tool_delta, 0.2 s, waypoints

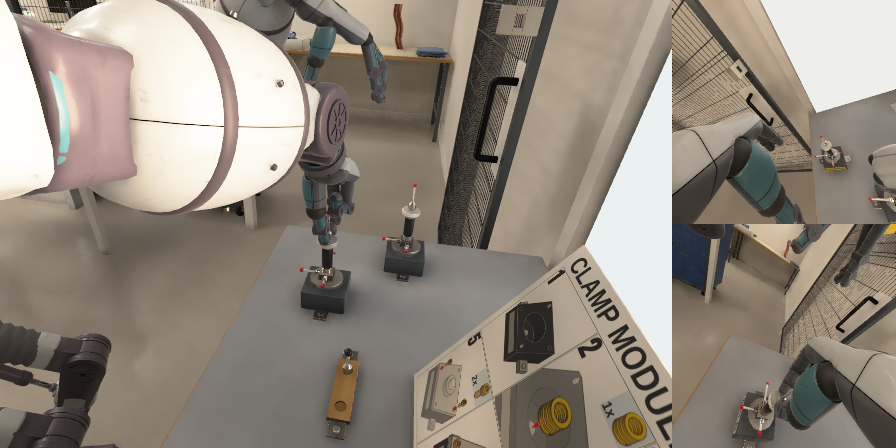R -1 346 553, 0 100 0, 44 0 90, 2, tips 22 42 153, 24 74 155, 9 55 81. L 16 162 734, 0 100 0, -97 0 -24, 119, tips 21 14 152, 30 -130 154, 6 -130 154. Base. Camera 496, 2 52 86, 100 -3 0

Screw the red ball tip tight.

R500500500501500500503t500496501i499504500m500499510 L500500500
